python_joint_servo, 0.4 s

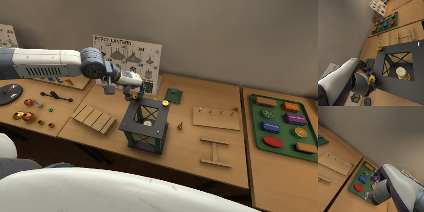R joints 86 101 -77 131 76 -65 35, 416 -407 1107, 0 0 -100, 100 -2 0, 22, tips 15 21 124, 15 73 125, 6 43 74, -10 40 66, -21 40 59. L joints 101 68 -116 122 81 -37 6, 462 204 988, -1 0 -100, -63 78 1, 17, tips 15 -29 124, 24 -61 126, 6 -61 125, -10 -42 56, -22 -42 51. Torso joints 754. Base. Head 14 55. Camera 120 17 1455, 56 14 -82, 24 -97 0
right.servo_j([1.503, 1.757, -1.340, 2.278, 1.332, -1.139, 0.609])
right.gripper.move(0.022)
right.move_thumb(0.015, 0.021, 0.124)
right.move_index(0.015, 0.073, 0.125)
right.move_middle(0.006, 0.043, 0.074)
right.move_ring(-0.010, 0.040, 0.066)
right.move_little(-0.021, 0.040, 0.059)
left.servo_j([1.759, 1.181, -2.031, 2.138, 1.417, -0.653, 0.101])
left.gripper.move(0.017)
left.move_thumb(0.015, -0.029, 0.124)
left.move_index(0.024, -0.061, 0.126)
left.move_middle(0.006, -0.061, 0.125)
left.move_ring(-0.010, -0.042, 0.056)
left.move_little(-0.022, -0.042, 0.051)
torso.move(0.754)
base.move(0.000, 0.000, 0.000)
head.move(0.240, 0.961)

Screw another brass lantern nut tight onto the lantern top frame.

right.servo_j([1.500, 1.758, -1.345, 2.278, 1.327, -1.132, 0.611])
right.move_middle(0.006, 0.044, 0.074)
right.move_ring(-0.010, 0.040, 0.065)
right.move_little(-0.021, 0.040, 0.060)
left.servo_j([1.577, 1.107, -1.811, 1.909, 2.003, -0.888, -0.908])
left.gripper.move(0.019)
left.move_thumb(0.015, -0.028, 0.124)
left.move_index(0.024, -0.062, 0.126)
left.move_ring(-0.011, -0.043, 0.056)
left.move_little(-0.021, -0.042, 0.051)
torso.move(0.756)
